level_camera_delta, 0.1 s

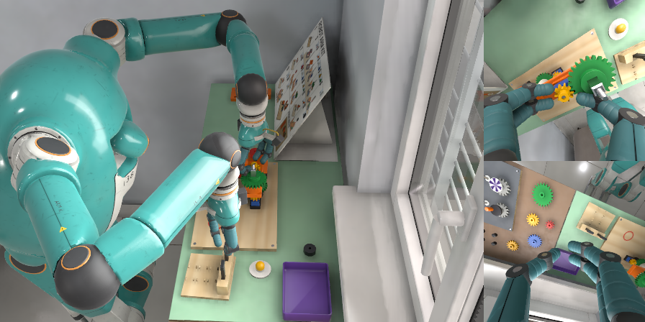R -54 851 753, 0 100 0, -35 0 94, 11, tips 0 -15 145, 12 13 146, -12 14 147. L 7 937 1087, 1 100 2, -60 3 -80, 30, tips 0 25 129, 12 -22 131, -12 -22 131. Base. Camera 1114, -2 65 76, 100 3 0

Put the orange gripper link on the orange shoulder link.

R500500500500500500501t500500500i500500500m500500500 L500495500500500500501t500500500i500500500m500500500 B500500500
